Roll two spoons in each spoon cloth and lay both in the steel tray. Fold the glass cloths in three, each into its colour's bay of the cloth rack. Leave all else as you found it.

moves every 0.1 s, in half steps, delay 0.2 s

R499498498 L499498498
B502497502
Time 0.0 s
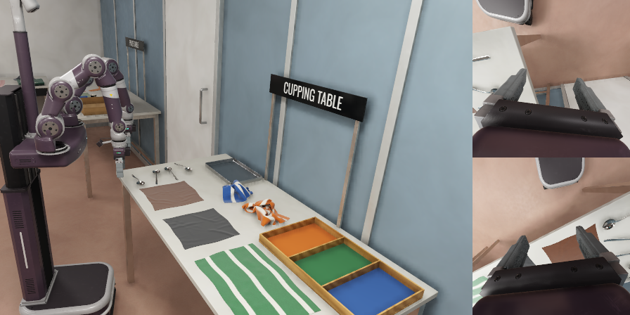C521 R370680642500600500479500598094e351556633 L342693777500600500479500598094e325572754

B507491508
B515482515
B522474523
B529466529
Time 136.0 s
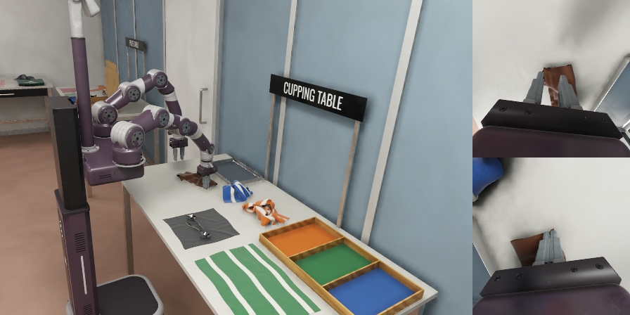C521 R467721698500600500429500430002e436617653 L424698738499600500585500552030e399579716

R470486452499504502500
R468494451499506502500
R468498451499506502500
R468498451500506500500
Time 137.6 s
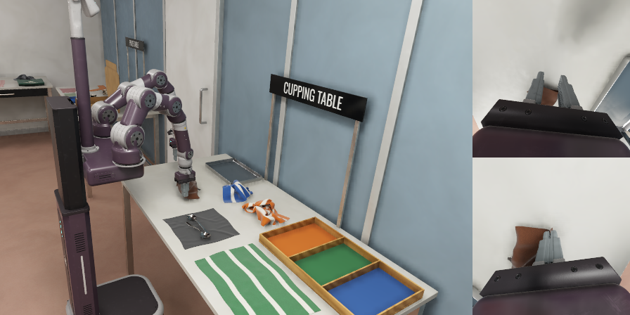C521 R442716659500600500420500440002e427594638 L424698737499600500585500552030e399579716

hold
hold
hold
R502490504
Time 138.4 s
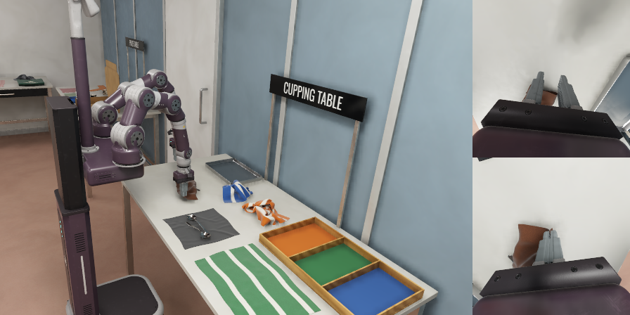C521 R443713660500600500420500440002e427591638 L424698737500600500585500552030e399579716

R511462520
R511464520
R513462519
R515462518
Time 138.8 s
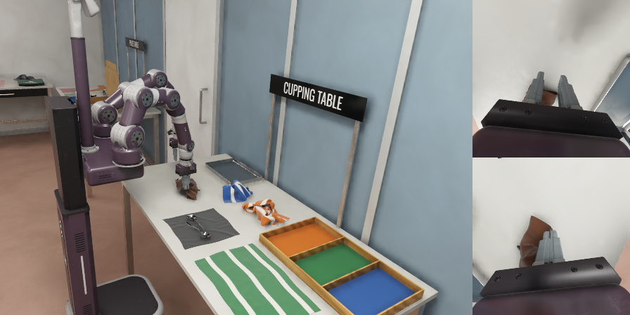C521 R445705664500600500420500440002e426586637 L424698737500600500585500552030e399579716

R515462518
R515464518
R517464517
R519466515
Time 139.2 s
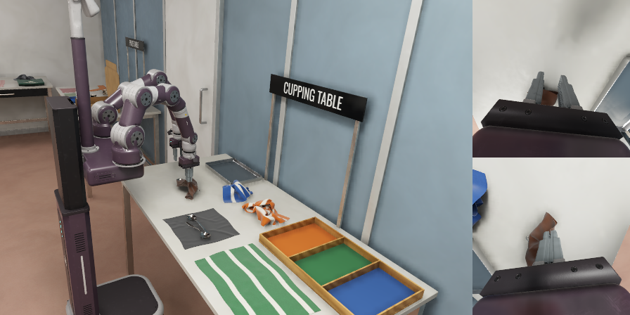C521 R449696669500600500420500440002e426581637 L424698737500600500585500552030e399579716

R519466515
R516466516500502500500
R516464516
R517462517
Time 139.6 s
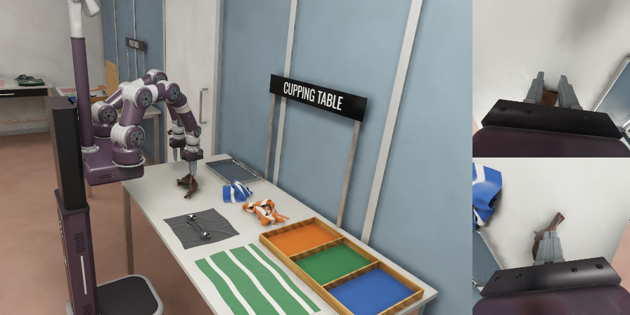C521 R452689673500600500420500441002e426578636 L424698737500600500585500552030e399579716

R517464514
R515468513
R512474511
R510480507
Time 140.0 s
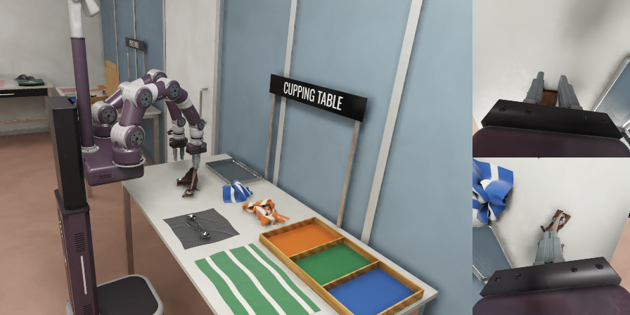C521 R456681677500600500420500441002e427576636 L424698737500600500585500552030e399579716

R507486505
R502492501
hold
hold
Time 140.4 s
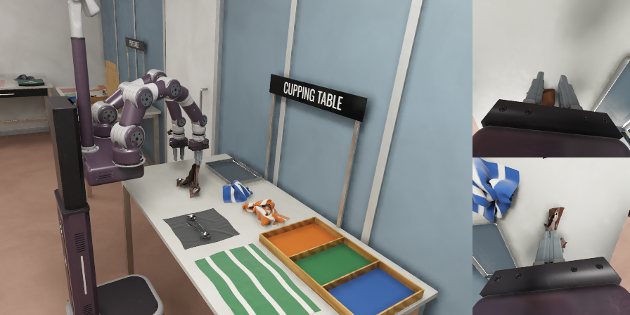C521 R458679678500600500419500441002e427575636 L424698737500600500585500552030e399579716

hold
hold
hold
hold
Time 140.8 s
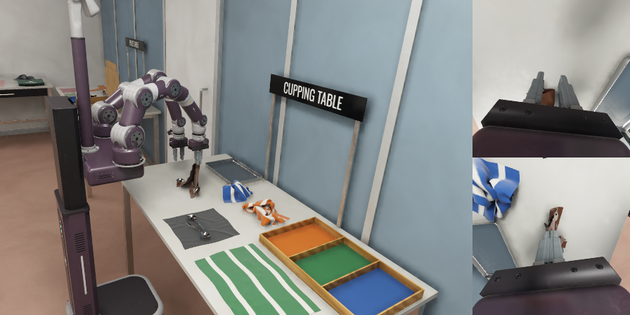C521 R458679678500600500419500441002e427575636 L424698737500600500585500552030e399579716

hold
hold
hold
R495500489
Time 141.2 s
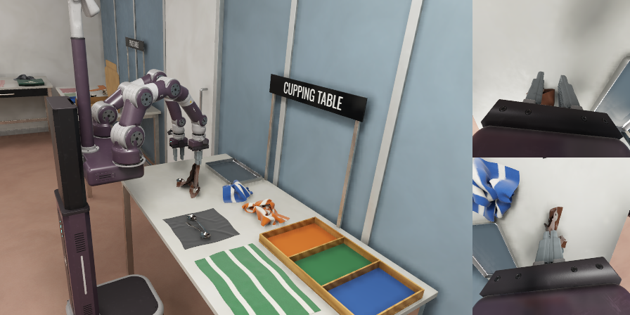C521 R458679678500600500419500441002e427575636 L424698737500600500585500552030e399579716

R492504480500498500500
R489508470
R485512462500498500500
R484514460500498500500
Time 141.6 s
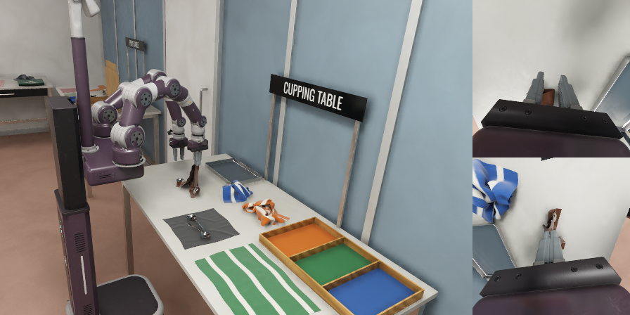C521 R456680674500600500420500440002e426574634 L424698737500600500585500552030e399579716

R484514460500498500500
R487512459500496500500
R487512456
R484512457
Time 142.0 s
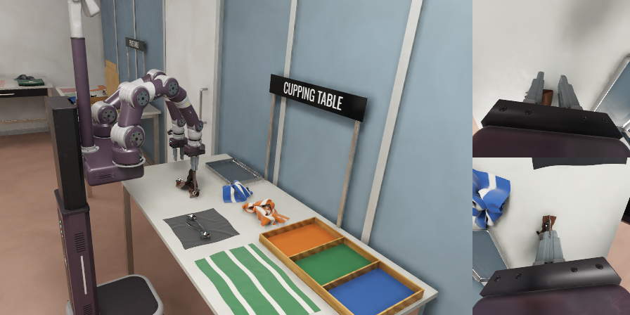C521 R453683666500600500421500438002e425573631 L424698737500600500585500552030e399579716

R484512457500498500500
R484514457499496502500
R485514458
R485512458498498499500
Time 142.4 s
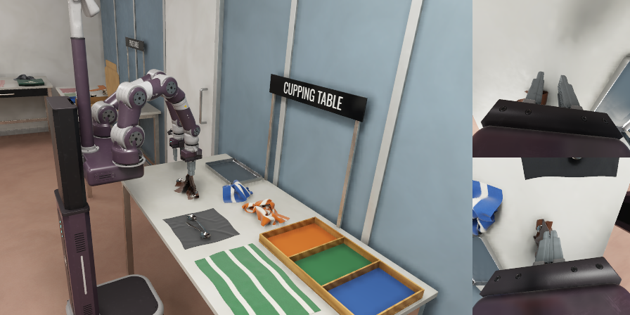C521 R450687655499600500423500436002e425572627 L424698737500600500585500552030e399579716

R484512460
R483512459500496500500
R483514459
R485512465e494504484 Le502502501
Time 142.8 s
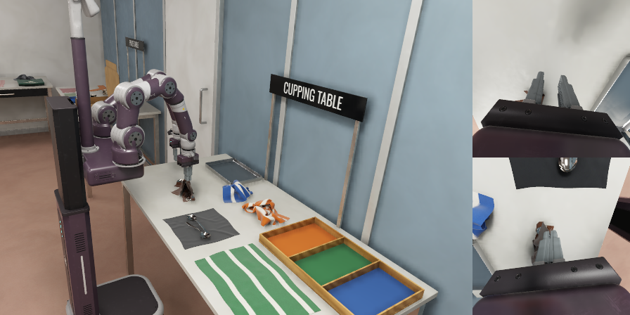C521 R447690647500600500424500435002e424571623 L424698737500600500585500552030e399579716

R488508472498498499500
R492504477
R494502484
R497502490
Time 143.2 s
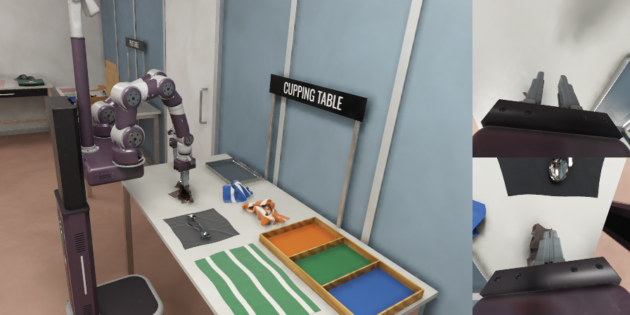C521 R445692641500600500425500434002e423572620 L424698737500600500585500552030e399579716

R498500496
hold
hold
L497500483
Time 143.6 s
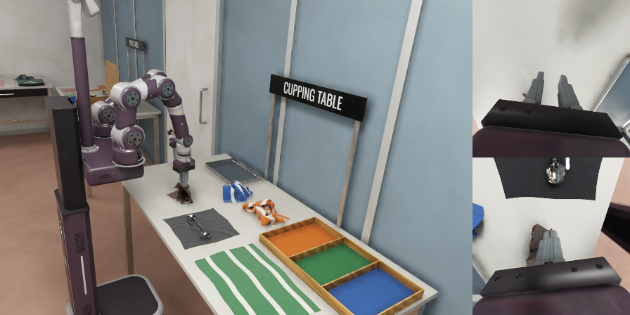C521 R445692640500600500425500434002e423572620 L424698737499600500585500552030e399579716

L496502463500498500503
L495504445500496500500
L494506432500496500495
L493506427498496499500
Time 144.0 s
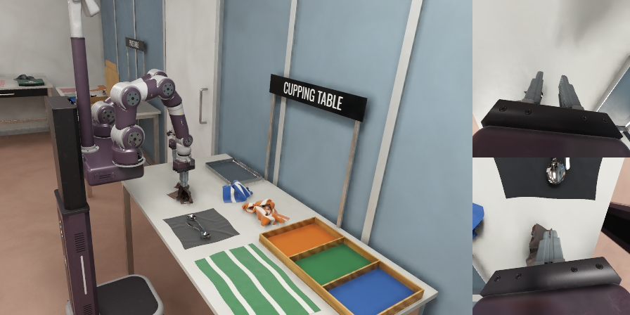C521 R445692640500600499425500434002e423572620 L424699730499600500584500554033e401578713

L494506428498496499500
L494508428500496500500
L496508426
L497508424498496499500
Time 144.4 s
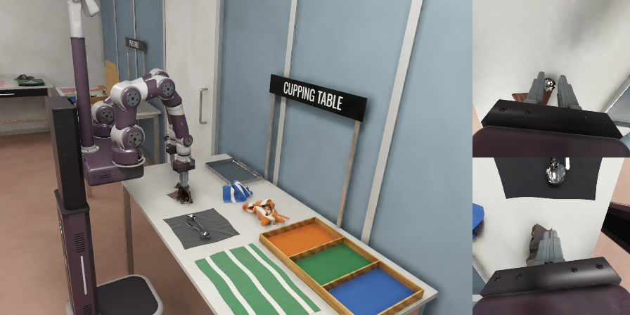C521 R445692640500600500425500434002e423572620 L423701714500600501583500556028e405577704

L497508424498496499503
L496506426500496500500
L497504427500496500496
L497508427500496500500
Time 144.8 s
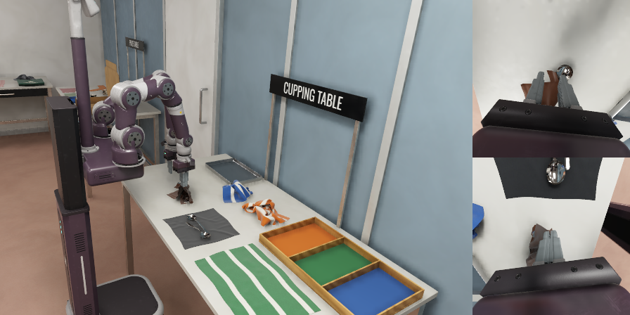C521 R445692640500600500425500434002e423572620 L423703698500600501581500559031e409577693

L493516429499496502500
L495526433
L498536440
L500540454
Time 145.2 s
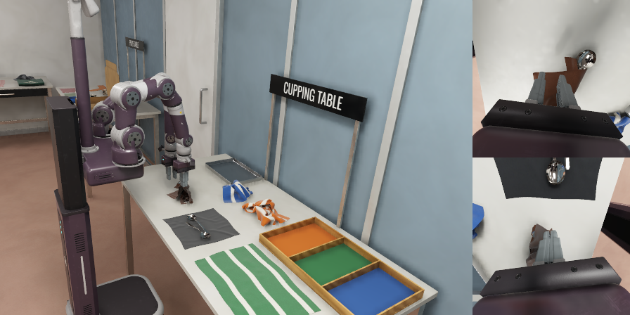C521 R445692640500600500425500434002e423572620 L422707682499600500580501561026e413580681

L501538467501500498497
L503530478
L502520487
L500510493
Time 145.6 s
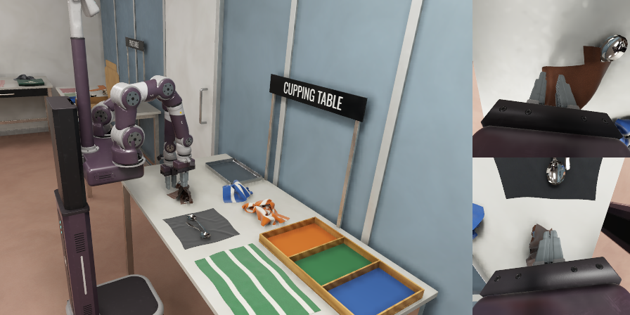C521 R445692640500600500425500434002e423572620 L423715674500600500579500561023e417588674

Le478506500
Le476504503
L500498500e476502503
Le472504502
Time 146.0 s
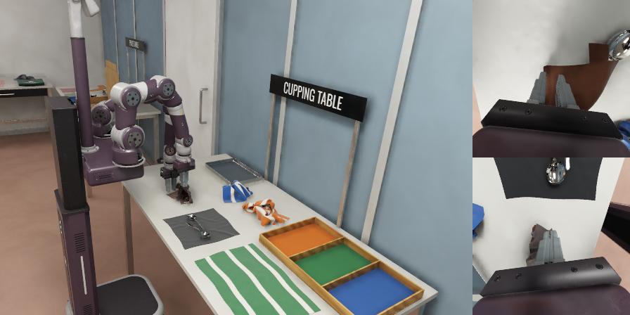C521 R445692640500600500425500434002e423572620 L423716673500600500579500561023e418589673

Le484502501
Le493502500
hold
hold
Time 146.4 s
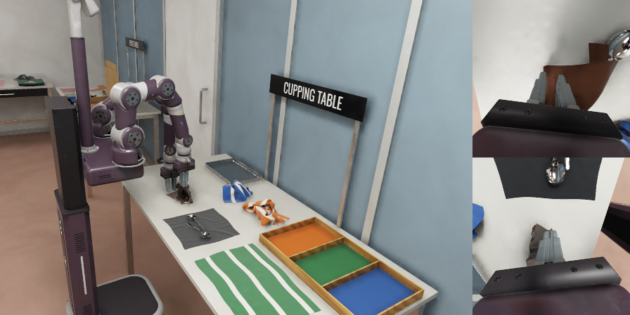C521 R445692640500600500425500434002e423572620 L423716673500600500579500561023e415590673

L497506500
L497514500
L499518502
L499516502
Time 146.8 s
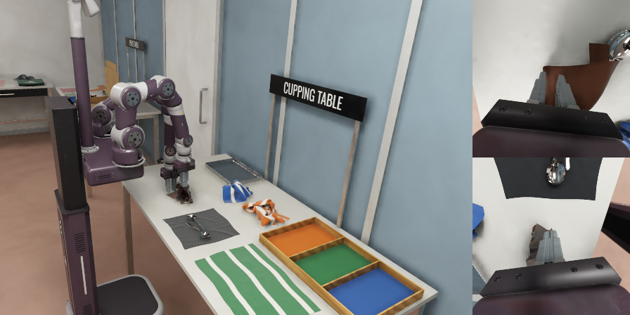C521 R445692640500600500425500434002e423572620 L423718674500600500579500561023e416591673

L500514500
L498514499
L498512499
L498508499
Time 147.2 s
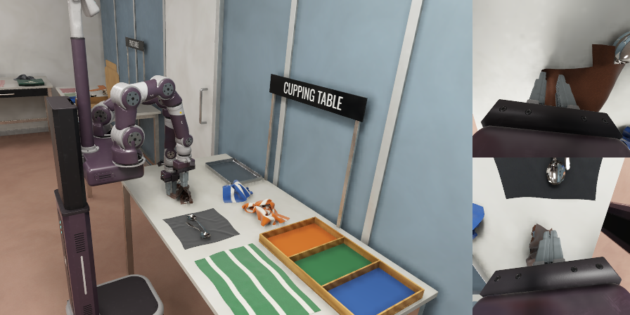C521 R445692640500600500425500434002e423572620 L424722674500600500579500561023e417595673

hold
hold
hold
L497500500500500500494
hold
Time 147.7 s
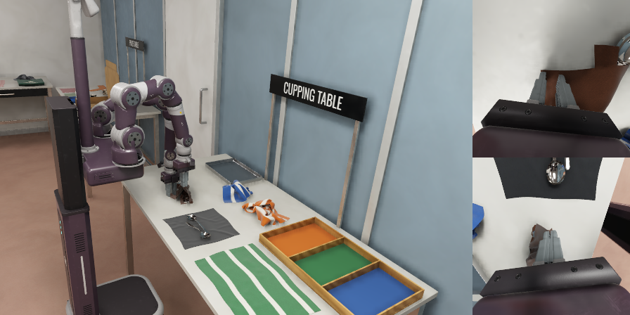C521 R445692640500600500425500434002e424572620 L424723674500600500579500561023e417596673

hold
hold
L498500499500500500496
hold
hold
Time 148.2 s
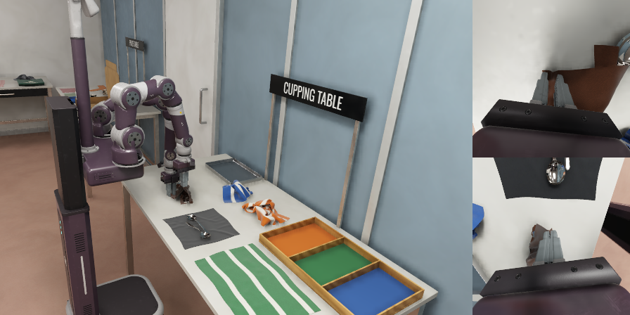C521 R445692640500600500425500434002e424572620 L424723674500600500579500561013e417596673

hold
L499500502500500500496
hold
hold
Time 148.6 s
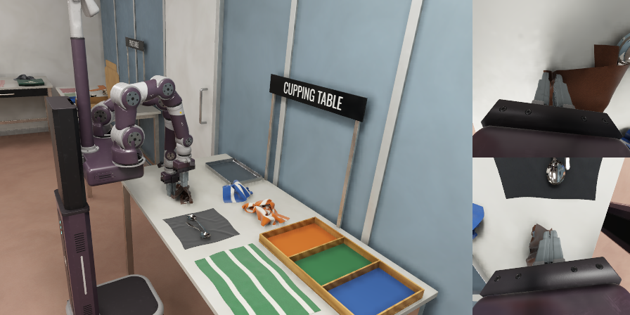C521 R445692640500600500425500434002e424572620 L424723674499600500579500561008e417596673

hold
L498500499500500500497
hold
L497500500500500500505
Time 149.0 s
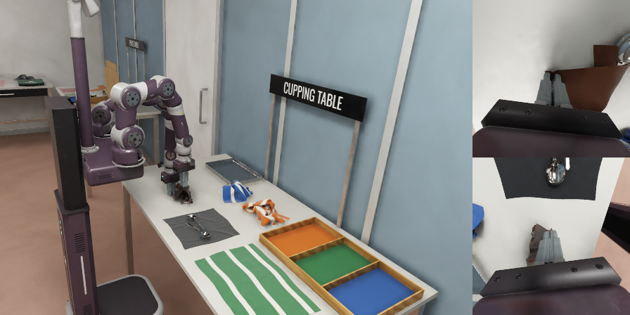C521 R445692640500600500425500434002e424572620 L424723674499600500579500561002e417596673

hold
L498500499500500500495
hold
hold
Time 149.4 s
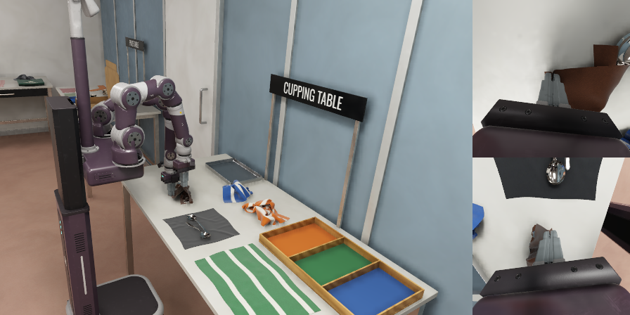C521 R445692640500600500425500434002e424572620 L424723674499600500579500561002e417596673

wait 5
R503496507500502500500 L498490506
R510494514500504500500 L498476513498502499500
R516490523500506500500 L500464522498506499500
R521488529500508500500 L499454526500508500500
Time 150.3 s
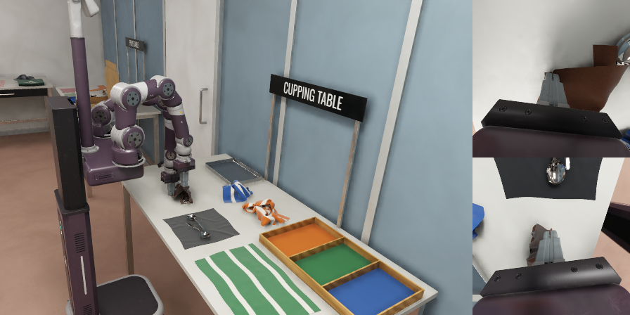C521 R445692641500600500424500435002e424572621 L424721675499600500580500560002e416594675

R523490533501508498500 L501452530500508500500
R523492533501508498500 L501454533500508500500
R522492535 L503456534500506500500
R522494535502504501500 L508458535502506501500
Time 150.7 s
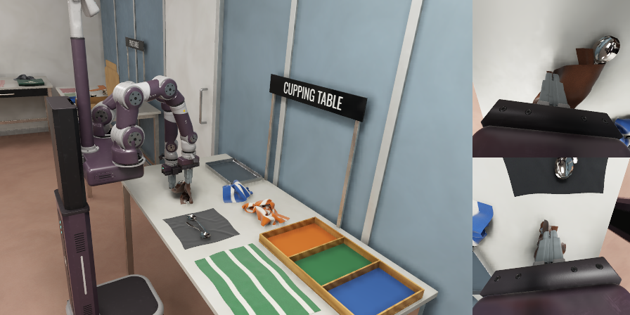C521 R450690648500600500421500439002e426573624 L424712681500600500583500556002e412584680

R521494537502504501500 L513464541
R521494537501504498500 L517470546500502500500
R519494535 L518474547
R518494534500502500500 L518478547
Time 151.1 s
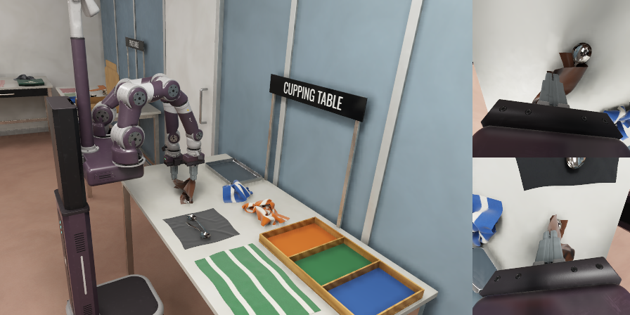C521 R456689656499600500419499442002e428575628 L426703689500600500585500553002e409578687

R518494534 L521480547
R519494535501502498500 L523480548
R519494535501502498500 L520480548
R520494534 L519480550
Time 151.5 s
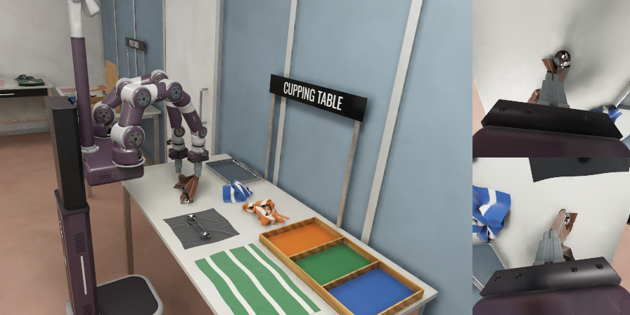C521 R460688664499600499418499443002e430578632 L431698700500600500585500552002e407576693

R519494535503502500500 L519482550
R519494535503504500500 L517484549
R519496535 L516482548
R519496535500502500500 L517480549
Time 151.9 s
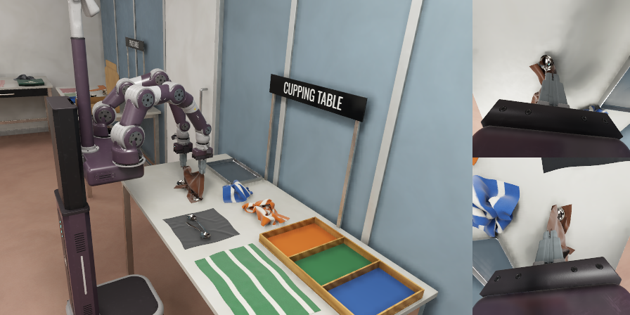C521 R465687672500600500417500444002e433581636 L436695712500600500585500553002e405576699

R519494535 L517482549
R519494535501502498500 L520482548
R518494534501502498500 L521484547
R519496533 L520482548
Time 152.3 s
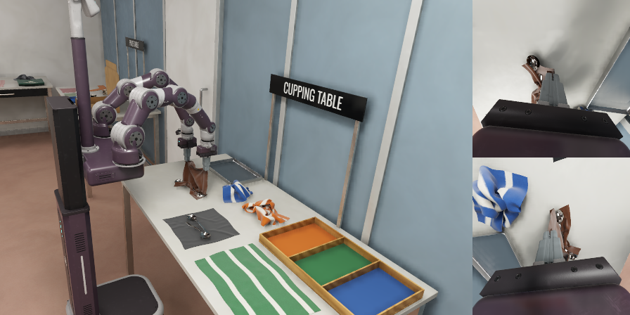C521 R469686681499600500416499445002e435585640 L440691723500600500585500552002e404577704

R520496534500502500500 L517482549
R520494534 L518482547
R518494530501502498500e515514520 L516486540e500510510
R514494525e513508519 L513486534e501510508
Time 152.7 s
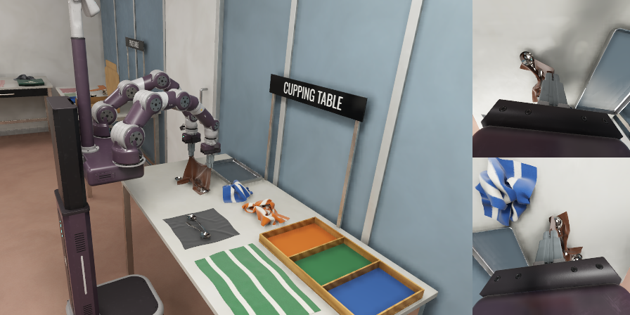C521 R474686690499600499416499446002e437591645 L445687735500600500585500552002e403580709

R510496517503502500500e510508514 L509488526e501510508
R506496509e507510507 L506492519
R502496504e505508503 L503494507
Re503506502 L500496500
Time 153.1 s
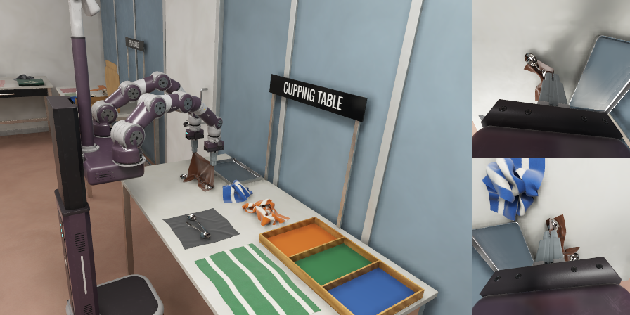C521 R477685695499600500415500447002e439592648 L447685742500600500585500553002e403582712

hold
hold
hold
R500492497500500497500 L498490499501500498500
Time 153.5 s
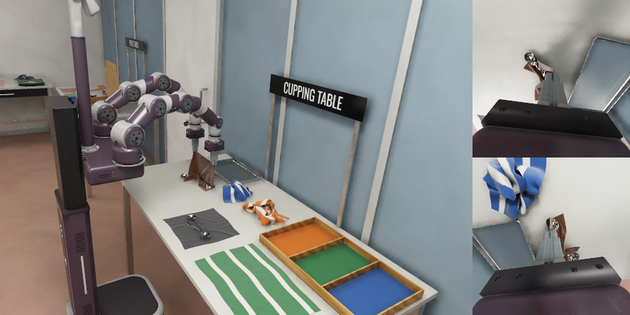C521 R477685695500600501415500447002e439592648 L447685742500600500585500553002e403582712

R500486497502500494500 L498484499503500495500
R500480497506500492500 L498478499506500492500
R499474494507500490500 L497474498507500490500
R501472496505500489500 L498472499507500490500
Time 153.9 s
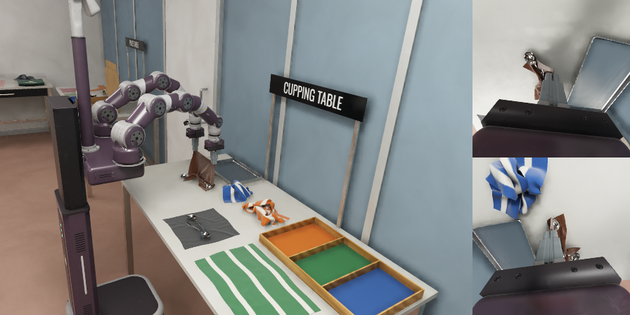C521 R477683695502600502415503448002e438589647 L447683742503600501585497553002e402579711

R500472497505500489500 L500472500507500490500
R500472497505500489500 L500472500507502490500
R498472496505500489500 L498472499507502490500
R498472496505502489500 L498470499507500490500
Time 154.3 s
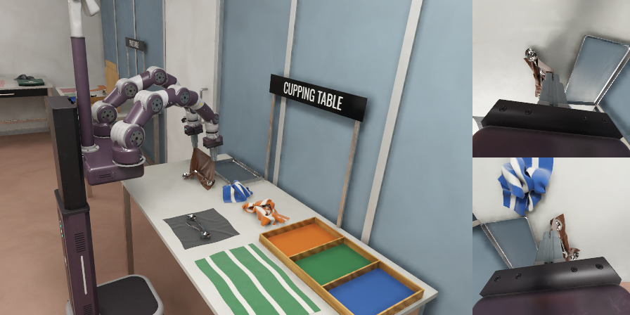C521 R477678695511599507416513448002e435582644 L448677742511599506584487552002e398572709

R498472496505502489500 L498470499508500489500
R498472496507500490500 L498472499508500489500
R500472497507500490500 L498472499507500490500
R500476497504500491500 L500474500506500492500
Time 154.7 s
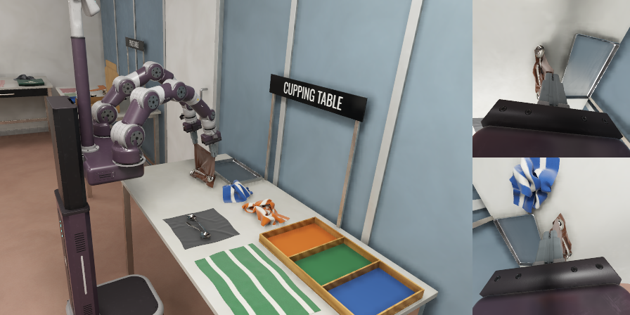C521 R477672695519598512417522449002e431576641 L448671742519597512583478551002e394566706

R500480497503500492500 L498480499505500493500
R501484498502500494500 L498486499503500495500
R500488497502500497500 L498490499503500495500
R500494497502500497500 L500492500
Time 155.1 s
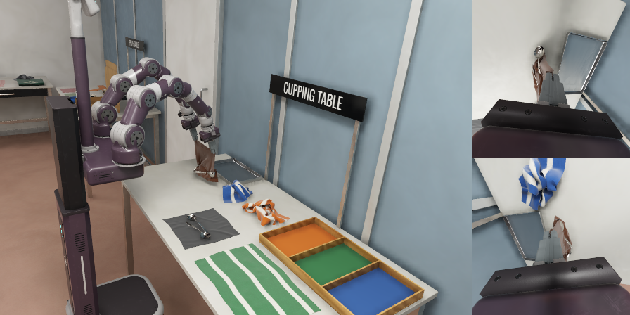C521 R477667695525596516418529450002e429573639 L448667742525596515582471550002e392563705

R500496497
hold
hold
hold
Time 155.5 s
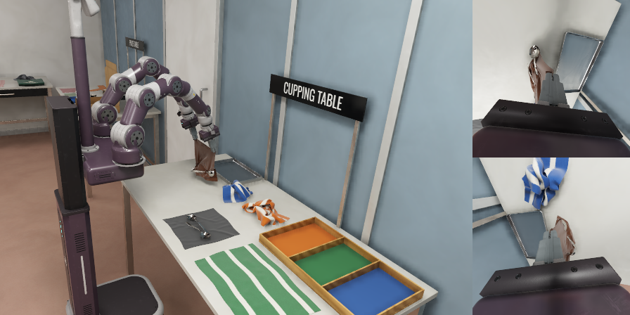C521 R477666695526595517419531450002e428572639 L448666742527595516581469549002e391562704

hold
hold
hold
hold
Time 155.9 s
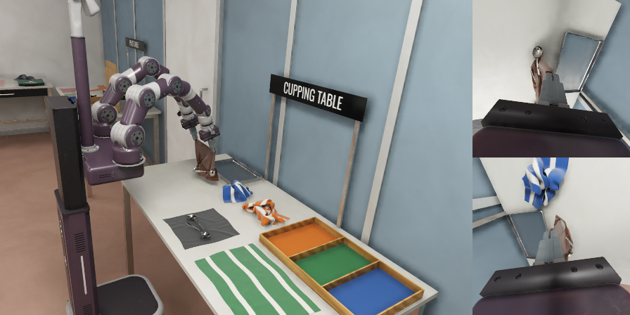C521 R477666695526595517419531450002e428572639 L448666742527595516581469549002e391562704

hold
hold
hold
hold
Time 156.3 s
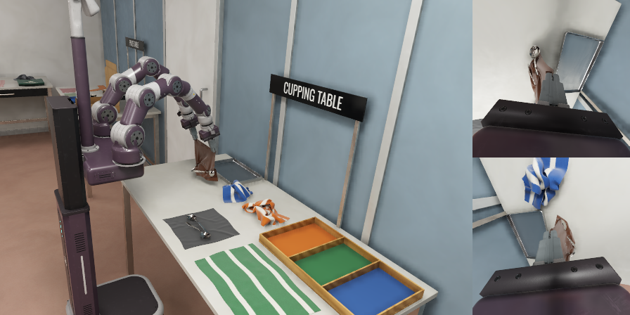C521 R477666695526595517419531450002e428572639 L448666742526595516581469549002e391562704

hold
hold
hold
hold
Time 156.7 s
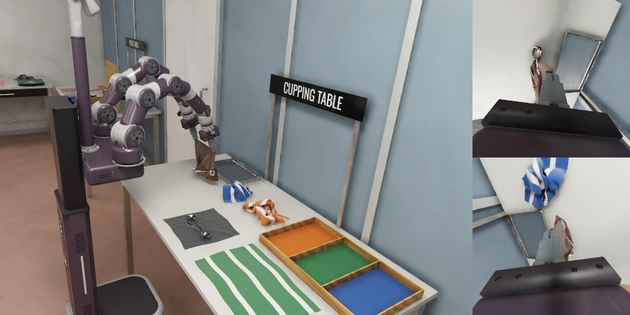C521 R477666695526595517419531450002e428572639 L448666742527595516581469549002e391562704

hold
hold
hold
hold
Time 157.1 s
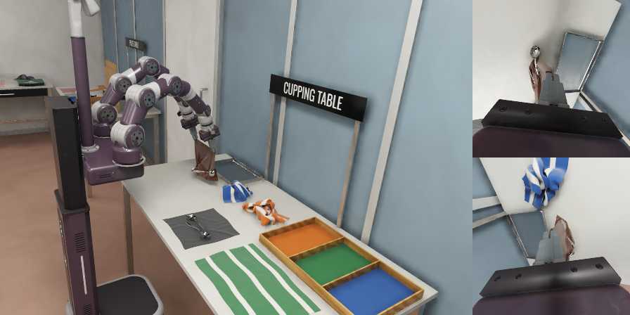C521 R477666695526595517419531450002e428572639 L448666742526595516581469549002e391562704

hold
hold
hold
hold
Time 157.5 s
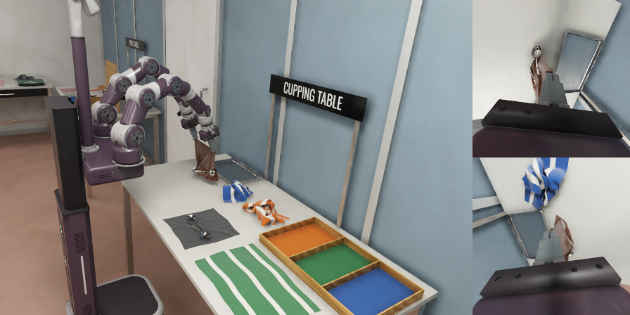C521 R477666695526595517419531450002e428572639 L448666742527595516581469549002e391562704

hold
hold
hold
hold
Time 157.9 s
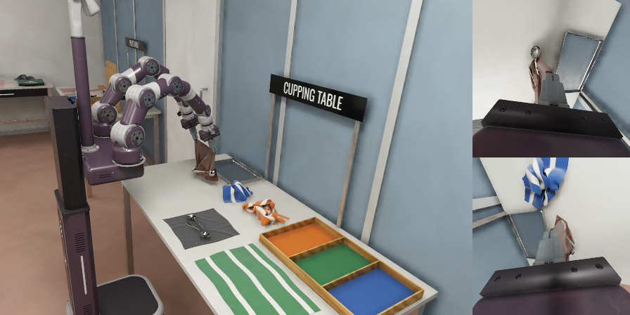C521 R477666695526595517419531450002e428572639 L448666742526595516581469549002e391562704

hold
hold
hold
hold
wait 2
